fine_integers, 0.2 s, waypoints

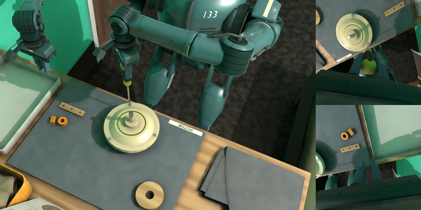R 403 -403 185, 0 0 -100, -2 -100 0, 15. L 342 -119 257, 1 0 -100, -65 -76 -1, 31. Base. Camera 938 228 1104, -51 -20 -83, -42 91 4
40272,-40276,18465,-31376,267,-34,1469,34225,-11938,25688,-29411,10862,-154,3122,0,0,0

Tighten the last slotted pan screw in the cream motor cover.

40271,-40283,18457,-31373,269,-37,1469,34184,-11896,24633,-29412,10883,-164,12,-1,-4,-1
